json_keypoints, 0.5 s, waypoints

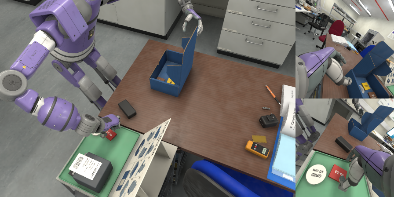R 330 -351 773, 1 0 -100, 28 96 0, 36, tips 15 12 112, 15 82 113, 6 43 74, -10 40 66. L 461 324 892, 3 -91 -41, -100 -4 1, 52, tips 15 -14 124, 21 -81 126, 4 -80 125, -12 -81 122. Base. Camera 768 -765 1771, -29 52 -80, 90 44 -4
{"right": {"points": [328.8, -350.5, 892.8, 322.2, -377.6, 772.8, 338.1, -324.2, 772.8], "thumb": [14.9, 11.9, 112.2], "index": [15.0, 81.9, 112.8], "middle": [6.3, 43.4, 74.3], "ring": [-9.9, 39.8, 65.8]}, "left": {"points": [456.6, 433.0, 941.8, 424.6, 322.5, 892.3, 496.5, 325.4, 891.8], "thumb": [15.1, -13.5, 124.2], "index": [20.6, -80.7, 125.6], "middle": [3.6, -80.1, 124.7], "ring": [-12.0, -80.7, 121.7]}, "base": [0.0, 0.0, 0.000]}

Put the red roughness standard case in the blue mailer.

{"right": {"points": [321.5, -363.3, 879.4, 316.0, -390.5, 759.4, 329.6, -336.8, 759.4], "thumb": [14.8, 12.5, 111.7], "index": [15.1, 81.7, 112.5], "middle": [6.3, 43.4, 74.4], "ring": [-10.0, 40.0, 65.3]}, "left": {"points": [456.6, 432.8, 941.9, 424.7, 322.2, 892.3, 496.4, 325.1, 891.8], "thumb": [15.3, -14.0, 124.2], "middle": [3.7, -80.4, 124.6], "ring": [-12.0, -80.9, 121.7]}, "base": [0.1, 0.1, 0.000]}
